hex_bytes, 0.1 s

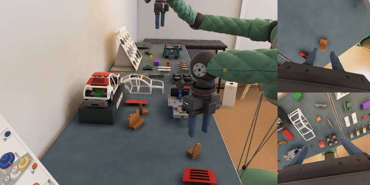R 122 149 1380, 0 100 0, 32 0 95, 110. L 189 388 638, 0 100 0, 88 -1 47, 44. Camera 1336, 0 38 93, 100 -1 0

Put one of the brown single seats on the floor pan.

8008018008008008000007F57F287C80080080099A
